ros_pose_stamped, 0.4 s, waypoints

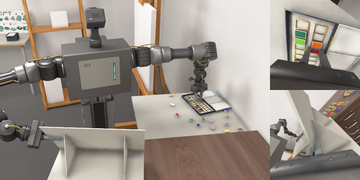R 418 -247 1065, 18 95 -27, 81 -30 -50, 3. L 4 717 822, 7 5 -100, -4 100 5, 29. Base. Camera 1306 -179 1798, -82 26 -51, 30 95 0
right_pose: {position: {x: 0.4178, y: -0.2472, z: 1.0649}, orientation: {x: -0.727, y: -0.322, z: -0.346, w: 0.497}}
right_gripper: {position: 0.0028}
left_pose: {position: {x: 0.0044, y: 0.7173, z: 0.8225}, orientation: {x: -0.021, y: 0.999, z: 0.024, w: 0.035}}
left_gripper: {position: 0.0291}
base: {forward: 0.0000, left: 0.0000, turn_left: 0.000}

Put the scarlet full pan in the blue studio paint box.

right_pose: {position: {x: 0.4180, y: -0.2467, z: 1.0657}, orientation: {x: -0.723, y: -0.321, z: -0.350, w: 0.502}}
right_gripper: {position: 0.0002}
left_pose: {position: {x: 0.0062, y: 0.7192, z: 0.8201}, orientation: {x: -0.021, y: 1.000, z: 0.001, w: -0.003}}
left_gripper: {position: 0.0441}
base: {forward: -0.0001, left: 0.0000, turn_left: 0.001}
